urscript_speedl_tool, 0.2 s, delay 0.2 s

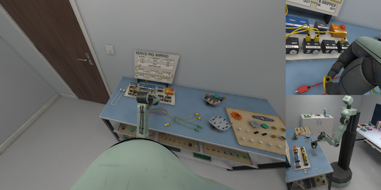R 64 663 459, -11 99 9, 79 3 62, 2, tips 20 41 148, 24 70 151, 8 54 75, -14 52 67. Base. Head -8 50. Camera 777, 0 76 65, 100 0 0

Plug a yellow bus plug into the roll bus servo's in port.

speedl(in_tool([0.167, 0.043, 0.044, -0.33, 0.59, 1.07]), a=5)
rq_move(255)
set_thumb([0.000, 0.000, 0.000])
set_index([0.000, 0.000, 0.000])
set_middle([0.000, 0.000, 0.000])
set_ring([0.000, 0.000, 0.000])
set_base([0.000, 0.000, 0.00])
set_head([0.00, 0.00])
